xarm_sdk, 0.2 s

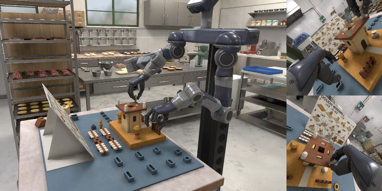R 451 -51 1097, 7 -1 -100, 97 -24 7, 6, tips 15 36 124, 23 57 125, 6 58 125, -10 43 56, -22 42 51. L 461 169 1022, 28 -13 -95, -86 40 -31, 48, tips 14 -15 124, 24 -78 125, 6 -78 125, -10 -40 66, -21 -39 60. Base. Camera 954 981 1448, -45 -85 -28, -88 47 1
right.set_servo_cartesian([450.5, -50.9, 1096.8, 175.8, -0.4, 75.9])
right.set_gripper_position(55)
right.move_thumb(14.6, 36.5, 123.6)
right.move_index(23.3, 57.1, 124.8)
right.move_middle(5.8, 58.3, 124.9)
right.move_ring(-10.0, 43.4, 55.7)
right.move_little(-21.7, 41.7, 51.1)
left.set_servo_cartesian([460.5, 169.4, 1022.1, -162.1, 0.2, -115.1])
left.set_gripper_position(422)
left.move_thumb(14.5, -15.1, 124.2)
left.move_index(23.7, -77.8, 125.4)
left.move_middle(6.0, -77.8, 125.2)
left.move_ring(-9.9, -39.9, 65.9)
left.move_little(-21.1, -38.7, 59.6)
base.move(0.0, 0.0, 0.0)

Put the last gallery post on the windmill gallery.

right.set_servo_cartesian([450.3, -51.3, 1092.2, 175.8, -0.4, 75.9])
right.set_gripper_position(0)
right.move_thumb(14.6, 52.5, 117.6)
right.move_index(22.3, 48.1, 121.8)
right.move_middle(5.5, 47.4, 119.8)
right.move_ring(-10.2, 43.7, 55.5)
right.move_little(-21.2, 41.2, 51.6)
left.set_servo_cartesian([460.3, 169.2, 1022.3, -162.1, 0.3, -115.1])
left.set_gripper_position(420)
left.move_thumb(14.6, -15.2, 124.3)
left.move_index(23.7, -78.1, 125.3)
left.move_ring(-9.9, -39.9, 65.8)
left.move_little(-21.3, -39.2, 59.2)
base.move(-0.1, 0.0, 0.0)
